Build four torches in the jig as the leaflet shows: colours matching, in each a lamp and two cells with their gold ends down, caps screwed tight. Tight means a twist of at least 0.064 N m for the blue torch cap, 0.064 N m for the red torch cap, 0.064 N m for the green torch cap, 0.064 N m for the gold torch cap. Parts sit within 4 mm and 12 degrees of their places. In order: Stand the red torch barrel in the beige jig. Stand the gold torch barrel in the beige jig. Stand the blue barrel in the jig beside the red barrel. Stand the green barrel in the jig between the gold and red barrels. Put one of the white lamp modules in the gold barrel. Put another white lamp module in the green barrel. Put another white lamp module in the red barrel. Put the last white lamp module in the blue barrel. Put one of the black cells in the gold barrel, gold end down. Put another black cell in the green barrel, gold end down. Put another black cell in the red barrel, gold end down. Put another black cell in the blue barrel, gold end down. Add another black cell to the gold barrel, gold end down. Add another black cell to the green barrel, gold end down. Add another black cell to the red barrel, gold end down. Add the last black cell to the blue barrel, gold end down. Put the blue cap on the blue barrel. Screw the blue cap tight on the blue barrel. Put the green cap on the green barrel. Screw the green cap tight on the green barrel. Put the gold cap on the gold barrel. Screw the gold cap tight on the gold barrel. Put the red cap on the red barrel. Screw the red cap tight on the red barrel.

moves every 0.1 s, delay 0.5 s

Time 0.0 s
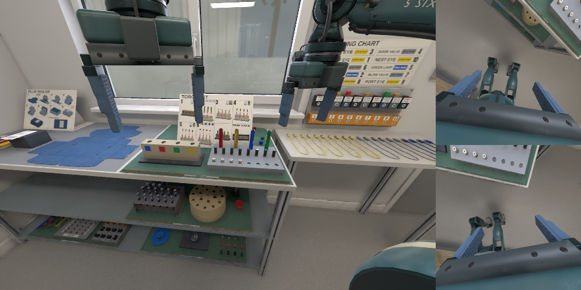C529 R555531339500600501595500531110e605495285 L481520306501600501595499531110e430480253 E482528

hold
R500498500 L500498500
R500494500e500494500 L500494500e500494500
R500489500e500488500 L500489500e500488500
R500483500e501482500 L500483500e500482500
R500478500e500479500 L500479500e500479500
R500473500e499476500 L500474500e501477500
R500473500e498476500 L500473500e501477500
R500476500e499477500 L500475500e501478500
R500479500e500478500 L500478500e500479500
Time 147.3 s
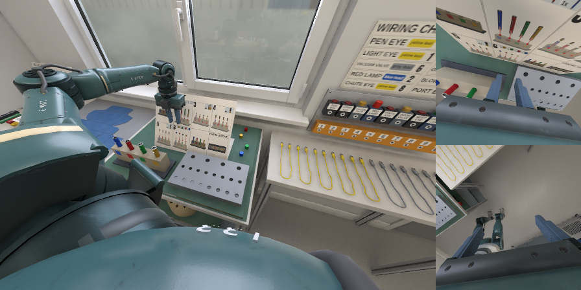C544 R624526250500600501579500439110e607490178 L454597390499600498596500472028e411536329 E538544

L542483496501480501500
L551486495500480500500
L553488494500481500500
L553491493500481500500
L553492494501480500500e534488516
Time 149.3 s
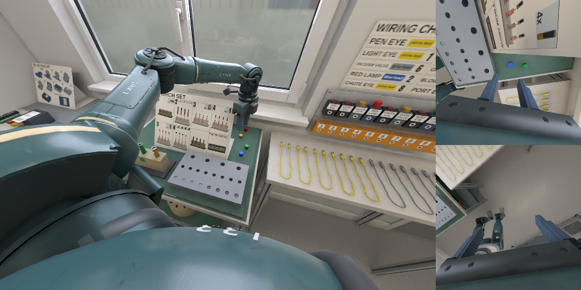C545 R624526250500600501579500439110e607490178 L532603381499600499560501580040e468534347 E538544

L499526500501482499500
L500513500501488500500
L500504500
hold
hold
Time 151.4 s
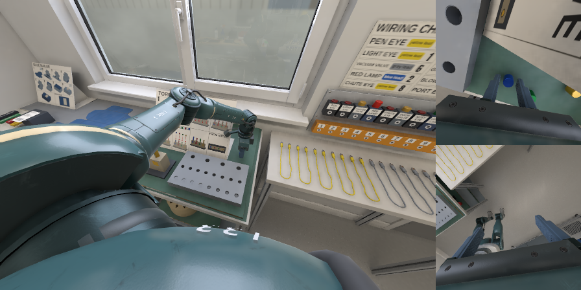C545 R624526250500600501579500439110e608490178 L534641381500600500514500599026e478553345 E538544

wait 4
L500490500
L500477500
L500461501
L500452500500498500500
L499446499500488500500
L496446496500476500500
L487451489500468500500
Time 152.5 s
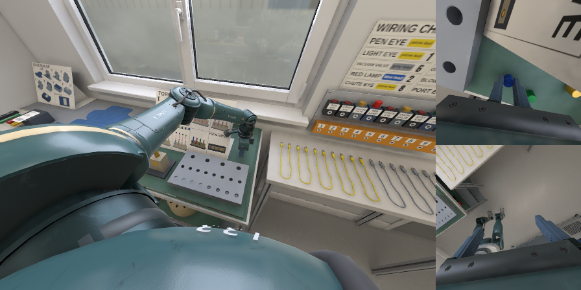C545 R624526250500600501579500439110e607490178 L534640381500600500515500599020e478552345 E538544

L477459480499465501500e468470500
L468469472499464501500e458473497
L463478467499463501500e454481495
L459486464499463500500e450487492
L457490465500464500500
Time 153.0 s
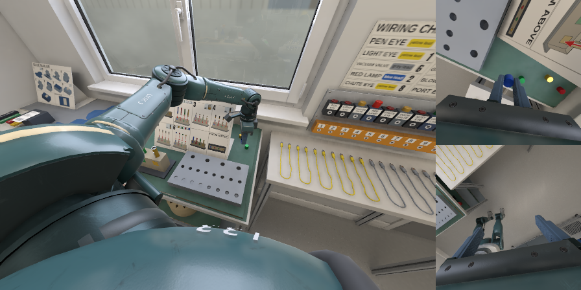C545 R624526250500600501579500439110e607490178 L533613380501600501491499600020e467535347 E538544

L456493465499463501500
L455494466499463501500
L455495468499463501500
L453497470499464501500
L451498472499464501500
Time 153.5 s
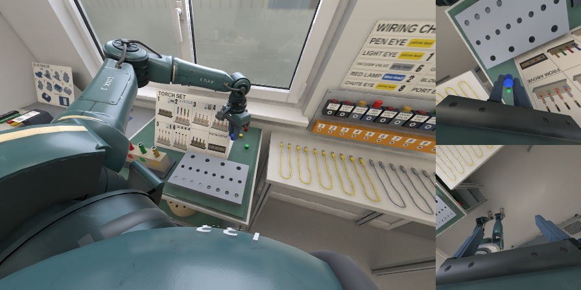C545 R624526250500600501579500439110e607490178 L515600364501600500433500574020e442525344 E538544

L450497475500463501500
L448498480500463501500
L447499484500463501500
L446499489499464501500
L445499494499464501500
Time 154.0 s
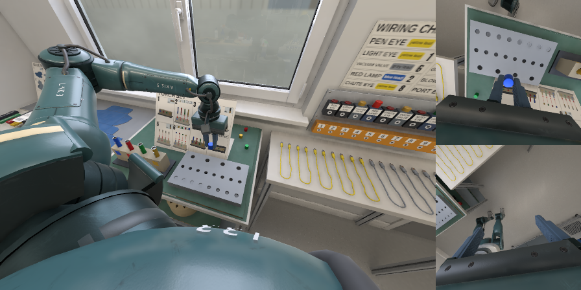C545 R624526250500600501579500439110e608490178 L492597348500600500402500518020e416531332 E538544

L444500500500463501500
L444501505500463501500e480516450
L444501511499463501500e485501459
L445501515499464501500e488493466
L447501520500464501500e492491476
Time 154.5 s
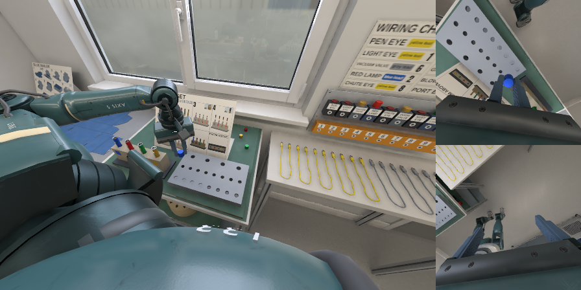C545 R624526250500600501579500439110e608490178 L465596339501600500412501453020e394550307 E538544

L448501524500463501500e496494486
L449501527500463501500e498498493
L450502529500463501500
L452502530500464501500e501499506
L454502532501464502500e503500513
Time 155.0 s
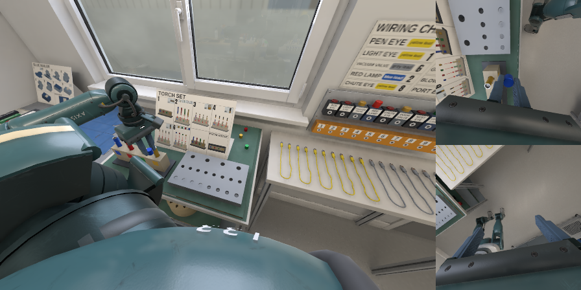C545 R624526250500600501579500439110e608490178 L439596342501600499453500412020e387553289 E538544

L454503534501464502500e504498517
L455504535500464501500e506495523
L456505534500463501500e507493525
L460507532501463501500e508493526
L470510524501464501500e507494519
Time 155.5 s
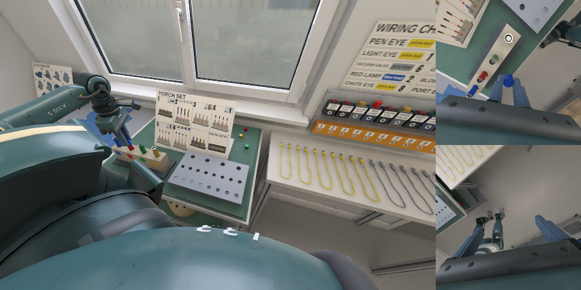C545 R624526250500600501579500439110e608490178 L411596357501600499524499403020e387551288 E538544

L482511515501466501500e505496513
L492508506500478501500e503500507
Le501501502
hold
hold
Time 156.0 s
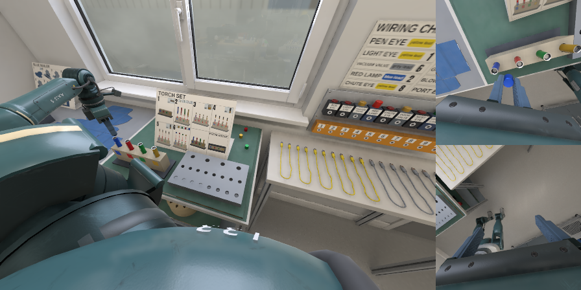C545 R624526250500600501579500439110e607490178 L389599374501600500579499438020e390548299 E538544

L499505501
L498510501
L498512500
L499510500
L500508500
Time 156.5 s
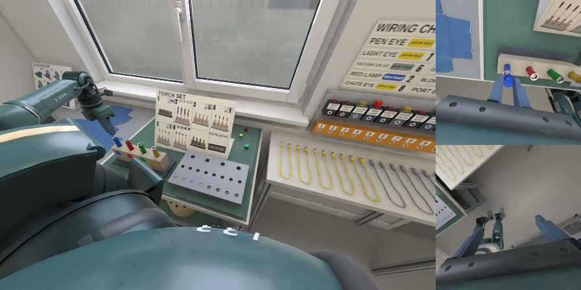C545 R624526250500600501579500439110e607490178 L386602376500600500592500460020e391548301 E538544

L500505500
hold
L500502500500500500500
hold
hold
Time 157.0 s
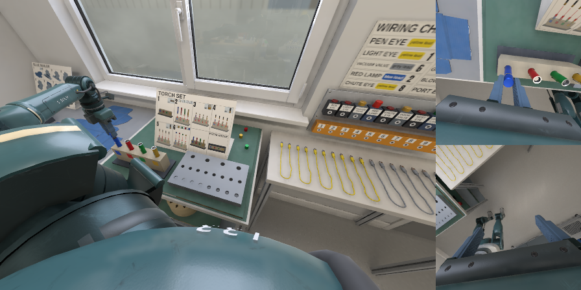C545 R624526250500600501579500439110e608490178 L385606376500600500592500460020e391548301 E538544

L500502500500522500500
L500502500500544499500e500501500
L500502500500555499500
L500502500500556499500
L500502500500556500500e500501501
L501502500500554500500
L501502500500542500500
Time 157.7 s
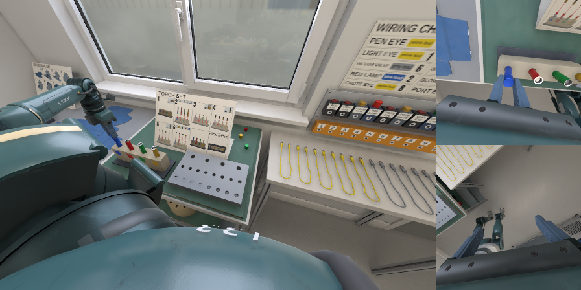C544 R624526250500600501579500439110e607490179 L385607376500600500587500451020e391548301 E538544

L500502499499528499500
L500502500499520499500
L500502500500519500500
L500502499500519500500e500504500
L500502499500521500500
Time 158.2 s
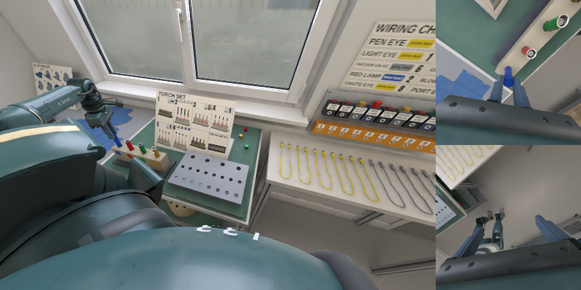C544 R624526250500600501579500439110e608490178 L385607376500600500508500400020e391548301 E538544

L500502500499533499500
L500502500499547499500
L500502499500555500500e499501500
L500502499500556500500
L500502499499556499500
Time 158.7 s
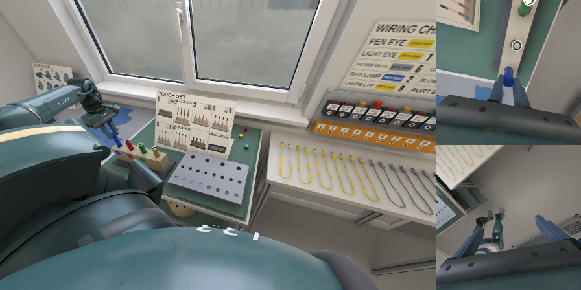C544 R624527250500600501579500439110e608490178 L385607376500600500467500406020e391548301 E538544

L500502500499556499500e501500501
L500502500499556499500
L500502499500556499500
L500502499500556500500e499501500
L500502499500556499500
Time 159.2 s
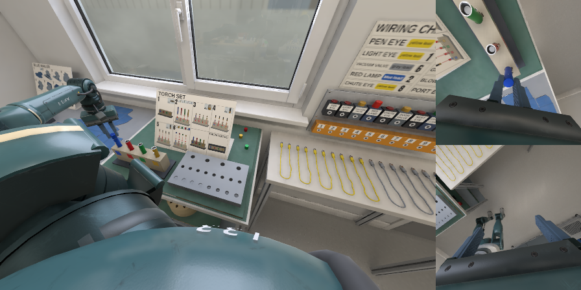C544 R624526250500600501579500439110e607490179 L385607376500600500406500466020e391547301 E538544

L500502500499556499500
L500502500499556499500e501500501
L500502499499556500500
L500502499500556499500
L500502499499556499500e500500500
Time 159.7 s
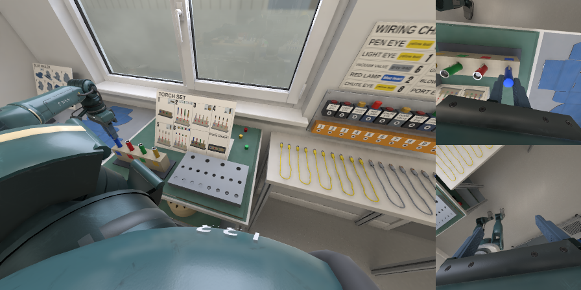C544 R624526250500600501579500439110e607490179 L385607376500600501421499561020e391547301 E538544

L499502500499556500500
L499502500499556500500
L500502500499556500500e500499499
L500502499500556500500
L499502500499552499500
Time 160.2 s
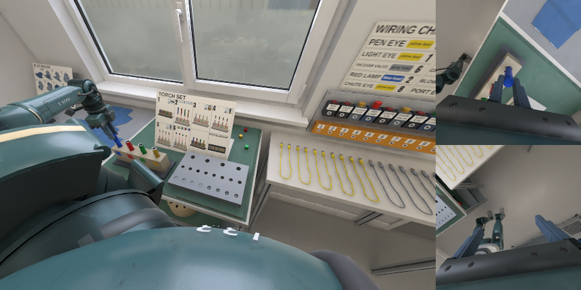C544 R624527250500600501579500439110e608490178 L385608376500600501508499600020e391547301 E538544

L499502500499533499500
L500502500499513500500
hold
L500502499500500500500
hold
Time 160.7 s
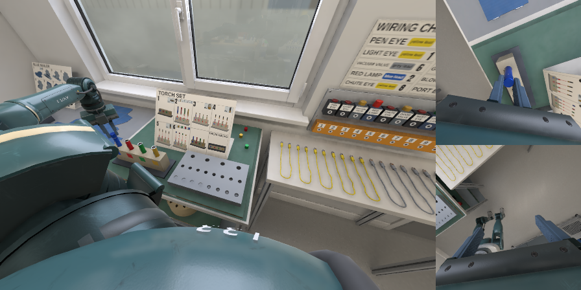C544 R624525250500600501579500439110e607489179 L385606376500600501588500547020e391545301 E538544

hold
L500500500500500500500
hold
hold
hold
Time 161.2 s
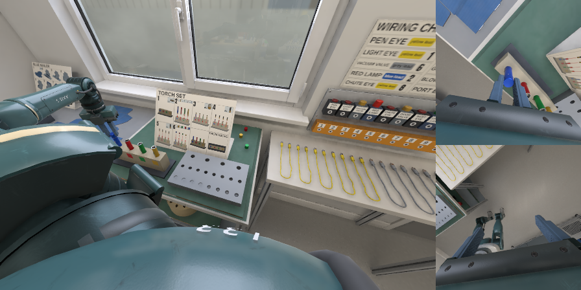C544 R624525250500600501579500439110e607489179 L385606376500600500596500528020e391545301 E538544

L500500500500500500510
L500500500500500500509
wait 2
L500501500500498500500
L499501500500481500500
L499501500500460500500
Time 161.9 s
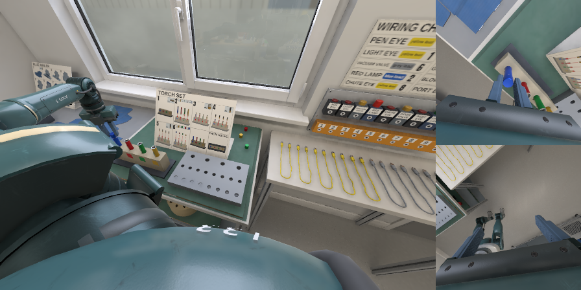C545 R624525250500600501579500439110e607489179 L385606376500600500596500528029e391545301 E538544

L500500500500447500500e500500500
L500500500500443500500
L500500500500443500500e500501499
L500500500500443500500
L500501500500443501500e501502501
L500500500500443501500
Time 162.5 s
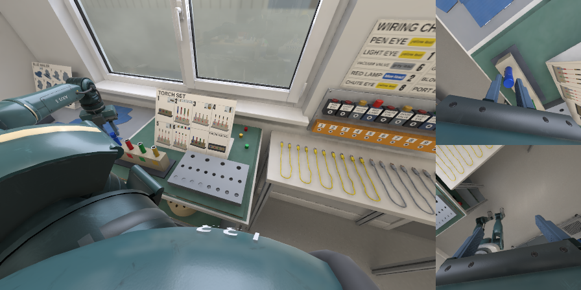C545 R624525250500600501579500439110e607489179 L385607376500600500585500553029e391544301 E538544

L500500500500443500500
L499501499500443500500e499501499
L501500500501442501500
L500500500500443501500e500502498
L500499501500443500500
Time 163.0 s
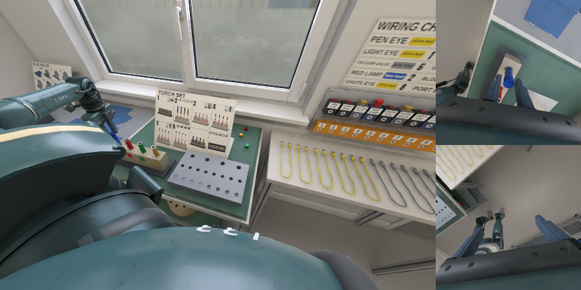C545 R624525250500600501579500439110e607489179 L385607376500600500499500600029e391545301 E538544

L500500500500443500500e501502502
L500500500500443501500
L500500500501443501500
L500501500500443501500e500501500
L500500500500443500500
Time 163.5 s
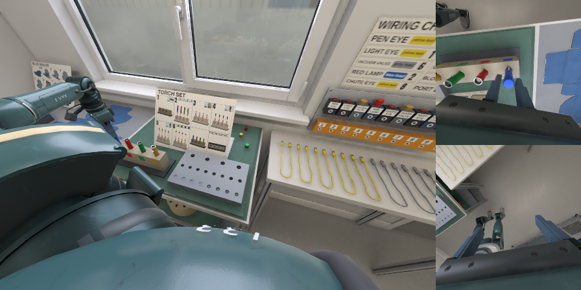C545 R624525250500600501579500439110e607489179 L385606376500600500409500541029e391544301 E538544

L500499500500443500500
L500500500500442501500e500500498
L501500500500442501500
L500500500500443500500
L500500500500443500500e500500499
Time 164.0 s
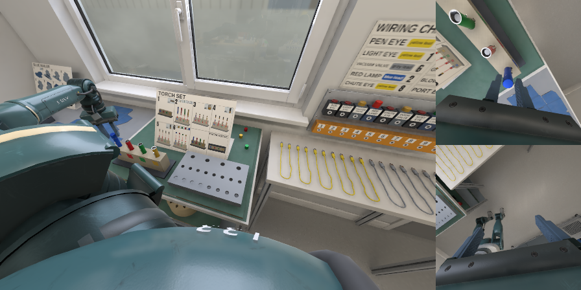C544 R624526250500600501579500439110e607490178 L385607376500600500412500452029e391545301 E538544

L500500500500443501500
L500500500500443501500e500502498
L500500500500443500500
L500500500500442500500
L500500500500444501500e501503500
